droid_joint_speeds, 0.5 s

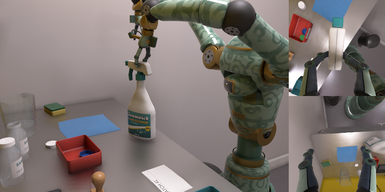R joints 15 134 -4 87 -47 99 85, 281 -410 327, 0 0 -100, 0 100 0, 83, tips 0 -50 96, 0 49 97. L joints 131 -2 -104 67 -52 77 -87, 415 -125 267, 12 -23 -97, -88 -47 0, 17, tips 0 12 95, 0 -16 96. Torso joints 362. Camera 783 628 405, -43 -86 -28, -89 45 -1

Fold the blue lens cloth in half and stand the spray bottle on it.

[0.00, 0.00, 0.00, 0.01, 0.00, -0.01, 0.00, 0.00, 0.000, 0.000, 0.000, 0.000, 0.000, 0.000, 0.03, 0.10, -0.17, -0.04, 0.02, -0.02, 0.21, 0.97, 0.000, 0.000, 0.000, 0.000, 0.000, 0.000, 0.003]
